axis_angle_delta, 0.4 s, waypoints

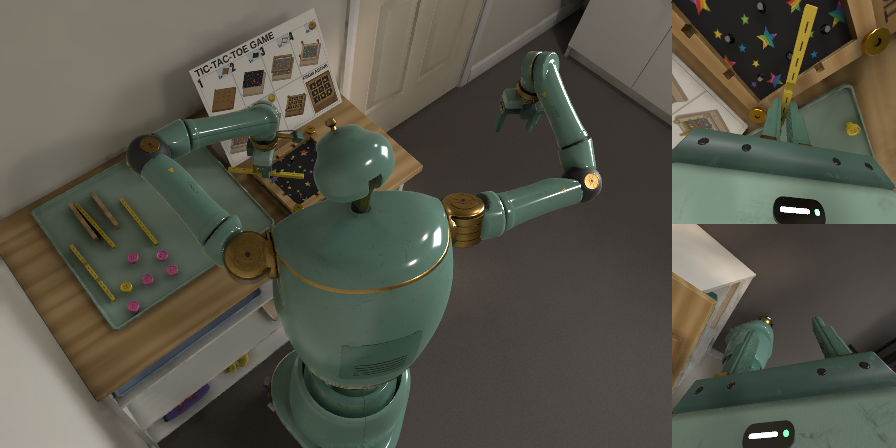R 405 -509 204, 0 0 -100, -17 -99 0, 75. L 470 150 88, 0 1 -100, -95 31 0, 9. Base. Camera -499 257 1386, 50 -17 -85, -23 -97 5

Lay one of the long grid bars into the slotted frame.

right position: 0.0 0.0 0.0; rotation: 0.99 0.03 0.15 0.1
left position: 2.4 -5.5 0.0; rotation: 0.01 -0.01 1.00 27.1; gripper: 0.6
base: 0.0 0.0 0.0
